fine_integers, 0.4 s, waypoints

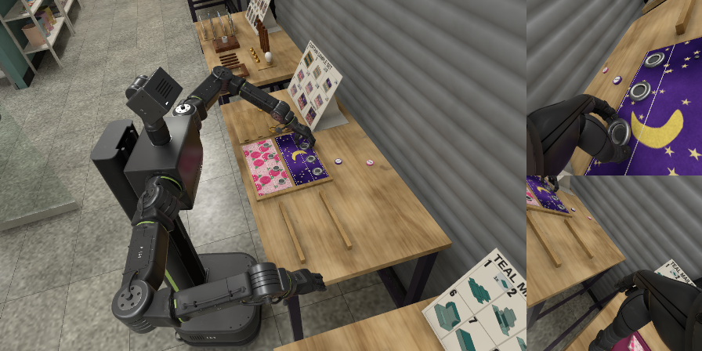R 469 -421 198, 0 0 -100, 82 57 0, 81, tips 13 -10 103, 18 89 104, 3 89 105, -11 90 102, -24 88 86. L 504 377 18, 2 -1 -100, -97 24 -2, 42, tips 13 -12 105, 20 -67 105, 5 -67 106, -8 -34 53, -18 -33 48. Base. Camera 499 -860 1065, -12 71 -70, 99 4 -13
46945,-42075,19766,-14638,-27789,-20,8060,1256,-1031,10331,1773,8901,10426,332,8950,10526,-1054,8992,10217,-2367,8785,8576,50374,37662,1774,-19384,24638,-265,4196,1311,-1239,10483,1983,-6716,10549,544,-6674,10587,-814,-3378,5283,-1798,-3306,4783,0,0,0

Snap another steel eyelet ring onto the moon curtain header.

46980,-42034,19769,-14637,-27788,-13,8060,1253,-1026,10332,1776,8898,10428,330,8947,10526,-1056,8989,10218,-2368,8783,8577,50390,37693,1690,-19375,24633,-281,4649,1311,-968,10485,1983,-6973,10548,543,-6826,10570,-820,-3387,5325,-1779,-3306,4776,-1,1,1
